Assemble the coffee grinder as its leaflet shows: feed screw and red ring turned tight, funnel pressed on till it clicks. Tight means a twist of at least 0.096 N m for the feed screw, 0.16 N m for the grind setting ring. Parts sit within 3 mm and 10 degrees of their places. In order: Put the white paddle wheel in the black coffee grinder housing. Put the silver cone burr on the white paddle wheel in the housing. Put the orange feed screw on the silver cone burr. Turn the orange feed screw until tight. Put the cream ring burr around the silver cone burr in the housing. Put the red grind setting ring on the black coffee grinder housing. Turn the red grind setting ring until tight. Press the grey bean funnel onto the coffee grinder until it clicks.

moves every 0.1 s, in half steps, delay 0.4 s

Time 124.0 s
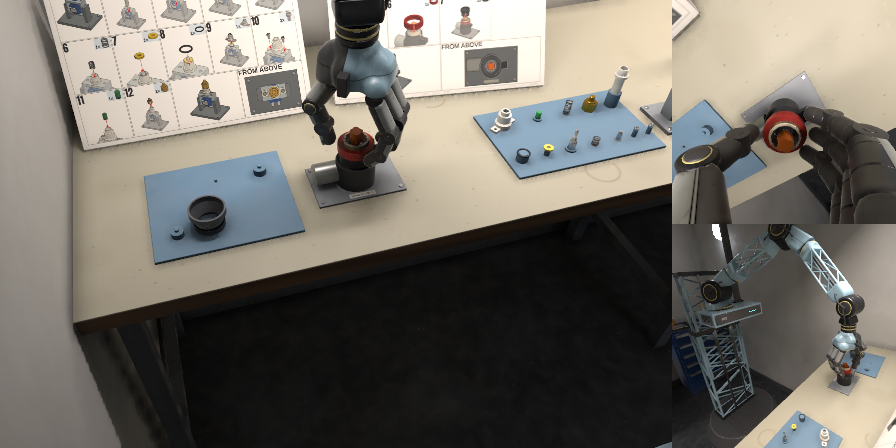C547 R507653438501600500597499475070t500453676i530538678m500546678r470538678e524503356

R500500500500396500500
R502500499498398501500
R500500500498398501500
R500500500500398500500
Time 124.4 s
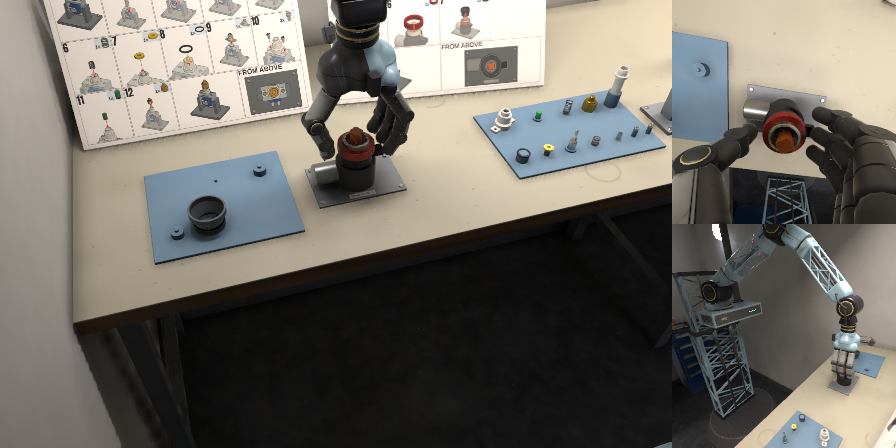C547 R507653438501600500588499548071t500452676i530545678m500547678r470544678e533501361

R500500500500398500500
R500498500499398498500
R501498502499398498500
R500500500498398501500
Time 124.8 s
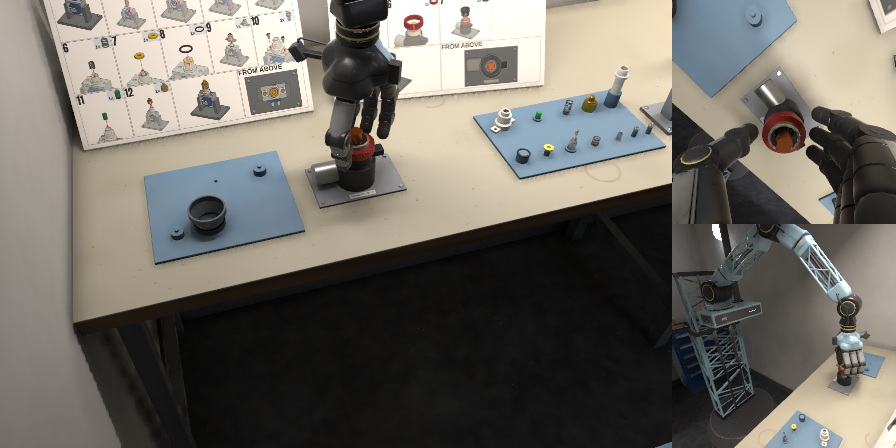C547 R506653438500600500531500595069t500453676i530544678m500545678r470544678e543499366

R502502499498398501500
R503500500500398500500
R500500500499398498500
R499500498499398498500e549516527
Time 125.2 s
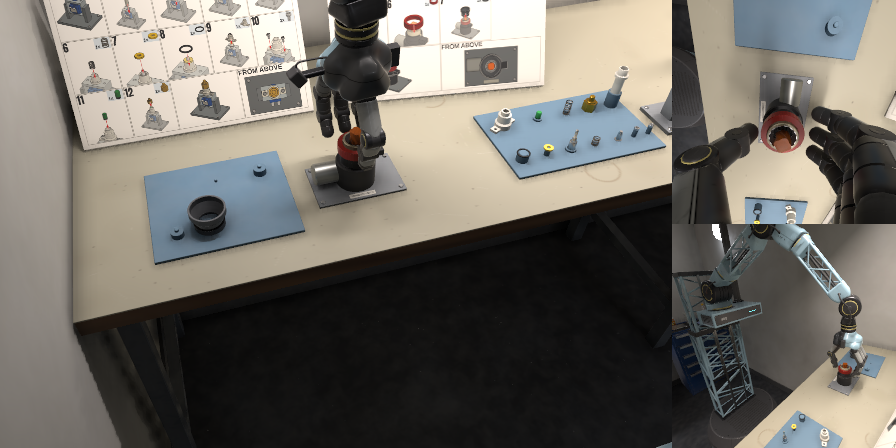C547 R506652438501600501457500590069t500453676i530544678m500545678r470544678e551500371

R500500500500398500500
R501500502500398500500
R500500500500400500500
R499502498499400498500
